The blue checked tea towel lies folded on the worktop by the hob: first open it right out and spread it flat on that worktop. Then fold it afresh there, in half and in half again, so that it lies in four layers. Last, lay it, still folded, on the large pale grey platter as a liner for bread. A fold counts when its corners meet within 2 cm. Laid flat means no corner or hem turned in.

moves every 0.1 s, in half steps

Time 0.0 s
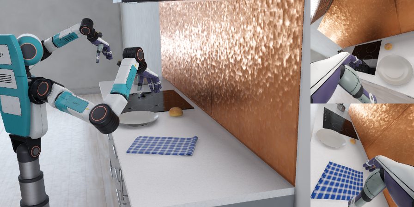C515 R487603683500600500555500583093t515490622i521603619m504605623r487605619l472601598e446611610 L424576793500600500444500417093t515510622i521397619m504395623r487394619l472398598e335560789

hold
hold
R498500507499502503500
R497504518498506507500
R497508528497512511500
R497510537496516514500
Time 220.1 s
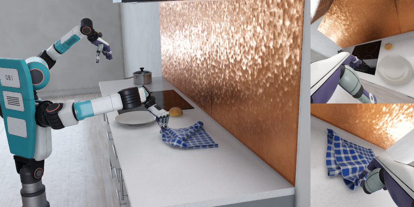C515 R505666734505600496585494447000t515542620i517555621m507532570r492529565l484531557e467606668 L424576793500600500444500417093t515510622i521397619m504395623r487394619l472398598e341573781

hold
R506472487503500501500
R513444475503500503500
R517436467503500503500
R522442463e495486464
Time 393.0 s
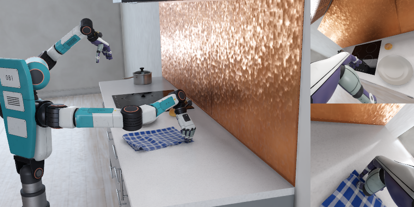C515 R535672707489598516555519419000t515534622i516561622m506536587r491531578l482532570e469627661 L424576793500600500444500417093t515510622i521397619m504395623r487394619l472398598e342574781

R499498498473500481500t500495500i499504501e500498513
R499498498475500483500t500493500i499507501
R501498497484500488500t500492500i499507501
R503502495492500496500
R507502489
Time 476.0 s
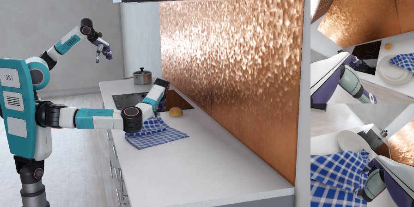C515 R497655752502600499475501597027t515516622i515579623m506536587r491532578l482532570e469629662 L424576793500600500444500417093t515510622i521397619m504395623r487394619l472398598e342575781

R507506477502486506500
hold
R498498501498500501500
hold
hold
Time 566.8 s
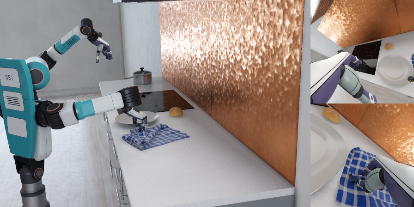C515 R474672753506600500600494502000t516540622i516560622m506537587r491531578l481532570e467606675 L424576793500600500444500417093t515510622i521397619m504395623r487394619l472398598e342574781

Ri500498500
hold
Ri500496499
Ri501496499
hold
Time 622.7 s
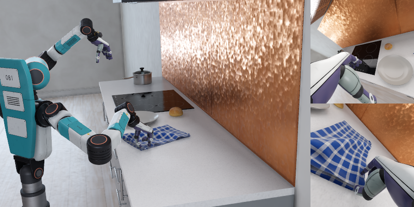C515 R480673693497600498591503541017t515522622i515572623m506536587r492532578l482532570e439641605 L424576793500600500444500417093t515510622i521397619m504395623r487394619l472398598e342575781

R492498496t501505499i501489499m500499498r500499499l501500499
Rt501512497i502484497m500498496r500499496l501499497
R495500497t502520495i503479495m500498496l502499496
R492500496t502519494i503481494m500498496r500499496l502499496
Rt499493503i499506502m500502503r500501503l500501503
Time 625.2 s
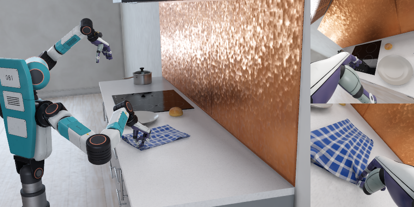C515 R476672691490599495591511541000t515537622i517555621m507534581r491530574l482531565e438641604 L424576793500600500444500417093t515510622i521397619m504395623r487394619l472398598e342575781

R493496498495500510500t501500500i499509502m500501503r500501503l500501503
R493496498495500510500t501500500i499503501m500501503r500501503l500501502
R493496498495500510500t500496500i499504501m500501503l500501502
R494496500497500509500t499493500i499505501r500501502l500501504
R494496500497500509500t500490500i499508501m500501502
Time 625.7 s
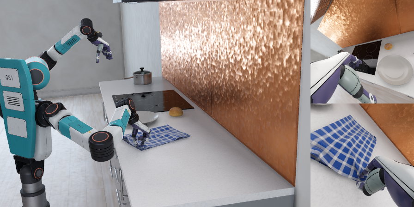C515 R474671691481598491589521541001t515533622i516563622m506536586r491531577l482532569e441638606 L424576793500600500444500417093t515510622i521397619m504395623r487394619l472398598e342575781

R496492499497500509500t500490500i499509501l500500502
R497482499m500500501l500500501
R499474503500500500500l500500501
R501472515503496495500
R505472528503492491500
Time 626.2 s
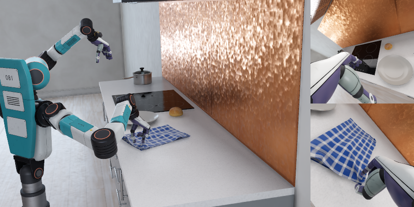C515 R474665693481598491588521542013t515525622i515570623m506536587r492531578l482532570e444636608 L424576793500600500444500417093t515510622i521397619m504395623r487394619l472398598e342575781

R507472535505490488500e521490519
R507472540508490487500
R507472542508488487500
R507476534507490489500
R504486518
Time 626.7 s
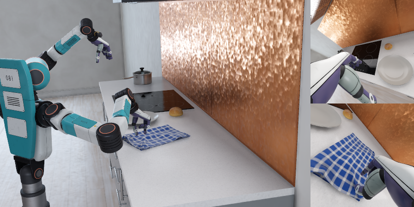C515 R476659703492600495585510551013t515525622i515571623m506536587r492531578l482532570e449632613 L424576793500600500444500417093t515510622i521397619m504395623r487394619l472398598e342575781

R501496504501498497500
hold
hold
R521496512499516503500t500499500
R545494523499532504500t500498500i500502500
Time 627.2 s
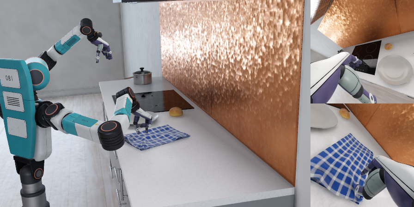C515 R480658705491600496589510545014t515524622i515571623m506536587r492531578l482532570e451630615 L424576793500600500444500417093t515510622i521397619m504395623r487394619l472398598e342575781

R554494529499536504500t500498500
R553494527499536504500
R552492525499536504500
R552492525499536504500
R553494527499536503500e523460551
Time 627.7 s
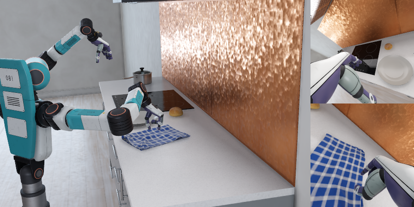C515 R495657713485599499598515512016t515523622i515572623m506536587r492531578l482532570e459620628 L424576793500600500444500417093t515510622i521397619m504395623r487394619l472398598e342575781

R553496527499536503500t500501500i500499500e522460554
R555496526499534504500t500497500i500502500e520464555
R556502524500534506500i500503500e518472555
R558506523502536508500e513472555
R560510523504536507500t500498500i500502500
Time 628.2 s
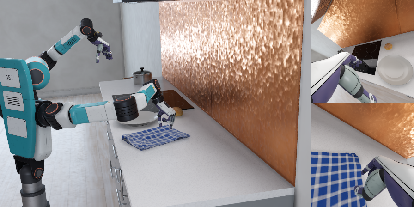C515 R510657720479598505595522478020t515520622i515575623m506536587r492531578l482532570e465610644 L424577793500600500444500417093t515510622i521397619m504395623r487394619l472398598e342575781

R562512522504534507500
R564516521505534509500
R564516521505534509500
R564518521502534508500
R564518521502534508500
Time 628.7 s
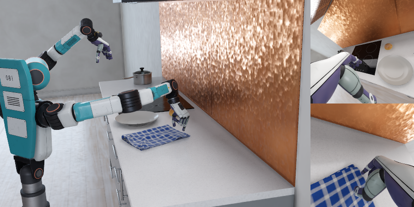C515 R528662726474595516581531450021t515519622i515575623m506536587r492531578l482532570e468608663 L424576793500600500444500417093t515510622i521397619m504395623r487394619l472398598e342575781

R559516519504532507500
R535508512503520503500
hold
hold
R499498498500500500500
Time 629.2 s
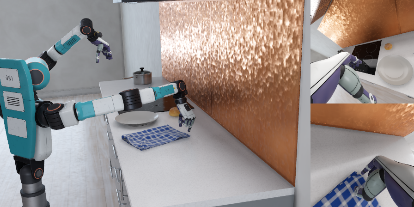C515 R534664728474594521573534441021t515519622i515575623m506536587r492531578l482532570e468609676 L424576793500600500444500417093t515510622i521397619m504395623r487394619l472398598e342575781

hold
hold
hold
hold
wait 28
R507506489493504492500
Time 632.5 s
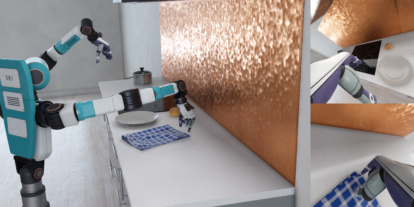C515 R534664728474594521573533441021t515519622i515575623m506536587r492531578l482532570e468609676 L424576793500600500444500417093t515510622i521397619m504395623r487394619l472398598e342575781

R516512478486508483500
R517514475483510480500
R515514476485510480500
R511518482489508485500
R507520489493504492500
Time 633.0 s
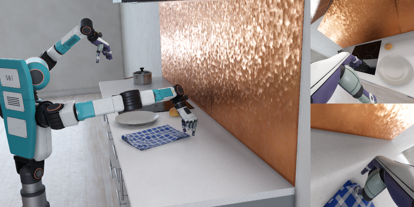C515 R539669722491599510572513432021t515519622i515575623m506536587r492531578l482532570e468610675 L424576793500600500444500417093t515510622i521397619m504395623r487394619l472398598e342575781

R503522497
R502520499e502504506
R499512498e501500504
Rt500503500i500497500e499498503
R498500501
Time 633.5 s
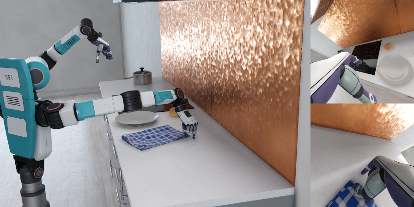C515 R539672722491599509572512432019t515521622i515574623m506536587r492531578l482532570e468611675 L424576793500600500444500417093t515510622i521397619m504395623r487394619l472398598e342574781

R499498503t500502500i500495500
R497498503t500504500
R495496504t500501500i500495500
R495496504t500504500
R495498504t500502499i500494499
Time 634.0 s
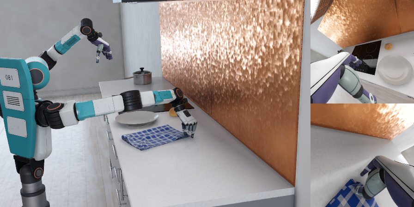C515 R538672723491599509572512432012t515525622i515567623m506536587r492531578l482532570e468611675 L424576793500600500444500417093t515510622i521397619m504395623r487394619l472398598e342574781

R495498504t501509498i502489498m500499497r500499497l501500499
R495498504t500502500i500497500m499500500r499500500l500500501
R493498504t500502501i500502501m500500501
R493498504t499502501i499503501r500500501
R494498502t499504501i500498500
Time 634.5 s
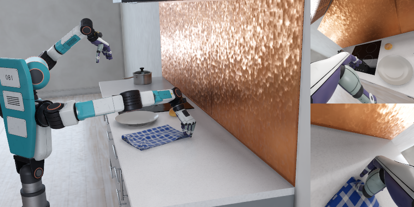C515 R537672724491599509572512432005t515530622i515564622m506536587r491531579l481532571e468611676 L424576793500600500444500417093t515510622i521397619m504395623r487394619l472398598e342574781

R494498502t500505500i501496499
R495498504t501506500i501495499r500500499
R495498504t500505500
Rt500504500i499504501
R498498501t500505500
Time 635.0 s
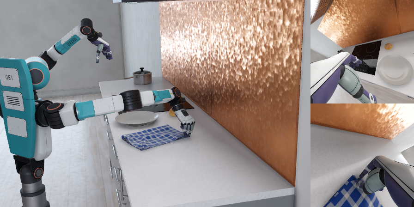C515 R536672725491599509572512432000t515537622i516561622m506536587r491531578l481532571e468611675 L424576793500600500444500417093t515510622i521397619m504395623r487394619l472398598e342574781

Rt500505500i499503501
Rt500505500i501497500
Rt500506499i501496499
Rt500506499i501495499
Rt499506499
Rt499506499i499504501
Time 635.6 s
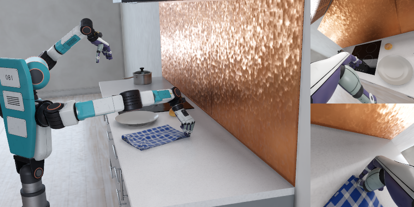C515 R536672725491599509572512432000t516540623i517558621m506537588r491531578l481532571e468610676 L424576793500600500444500417093t515510622i521397619m504395623r487394619l472398598e342574781

Rt499507499i499503501
Ri500499500m500499499
hold
Rt499507498i501496499
Ri500496499
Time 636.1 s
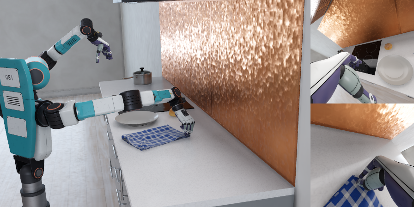C515 R536672725491599509572512432000t516541624i517557621m506538588r491531578l481532571e468610676 L424576793500600500444500417093t515510622i521397619m504395623r487394619l472398598e342574781

Rt499502498i500498500
Rt499494498i500503501
Rt499490497i499507501
Rt499493498i499506501
Rt500497500i500503501
hold
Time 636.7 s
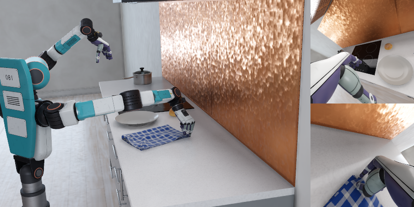C515 R536672725491599509572512432002t515533622i516563622m506536587r491531578l481532571e468610676 L424576793500600500444500417093t515510622i521397619m504395623r487394619l472398598e342574781

Rt500501500i499502500
Rt500505500i500499500
Rt500505500i500495499
Rt500504500
Rt500504500i500496499
Rt500504500i500497499
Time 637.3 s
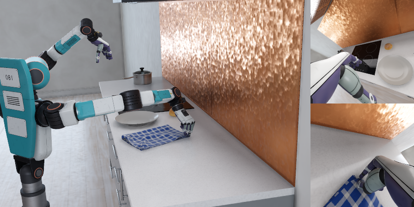C515 R536672725491599509572512432000t515539622i516557621m506537587r491531578l481532571e468610676 L424576793500600500444500417093t515510622i521397619m504395623r487394619l472398598e342574781

Rt500504500
Rt500504500i499506501
Rt500505500
Rt500506499i499506501
Rt500507499
Rt499507499i499506501
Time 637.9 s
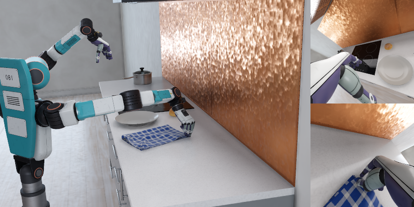C515 R536672725491599509572512432000t516541623i515564622m506538588r491531578l481532571e468611676 L424576793500600500444500417093t515510622i521397619m504395623r487394619l472398598e342574781

Rt499506499
Rt500510495i501496499m500498498r500500498l501500499
Rt499504498i500499500m500498499r500500499l501501500
Rt499505499i500497500
hold
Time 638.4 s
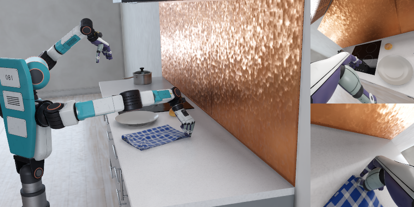C515 R536672725491599509572512432000t516542623i515565623m506538588r491532578l482532570e468610676 L424576793500600500444500417093t515510622i521397619m504395623r487394619l472398598e342574781

Ri501497500l500500501
Rt499506498i501496499
Ri501495499
Ri500499500
Ri499504501
Ri499503501
Ri500498500
